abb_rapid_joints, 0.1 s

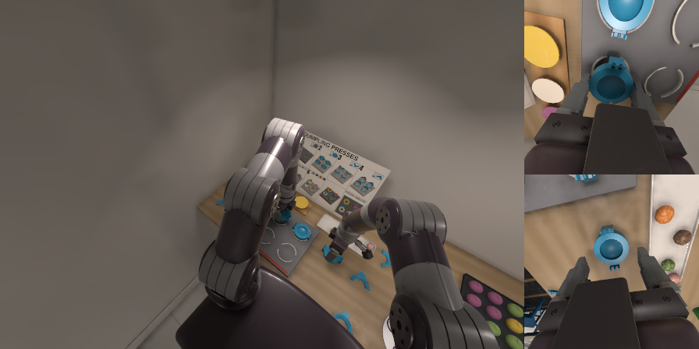R joints -31 55 19 85 0 21 -60, 425 28 66, 0 0 -100, 100 0 0, 81. L joints 15 44 26 97 -1 13 -104, 415 283 85, 0 0 -100, -100 0 0, 67. Torso joints 805. Base. Camera 3 52 878, 50 42 -76, 65 -76 0
T_ROB_R: MoveAbsJ [-30.6,55.1,18.5,85.3,0.4,20.8,-59.7], vmax, fine, tool0;
T_ROB_R: g_MoveTo 80.9;
T_ROB_L: MoveAbsJ [14.6,43.7,26.0,97.5,-0.8,12.6,-103.8], vmax, fine, tool0;
T_ROB_L: g_MoveTo 66.9;
Set_torso [805.0];
Set_base [0.0,0.0,0.0];

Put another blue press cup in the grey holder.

T_ROB_R: MoveAbsJ [-30.6,56.7,17.2,85.5,0.3,20.3,-59.6], vmax, fine, tool0;
T_ROB_L: MoveAbsJ [14.8,44.0,26.9,96.2,-0.8,12.6,-104.0], vmax, fine, tool0;
T_ROB_L: g_MoveTo 56.0;
Set_torso [807.0];
Set_base [0.0,-0.1,0.0];
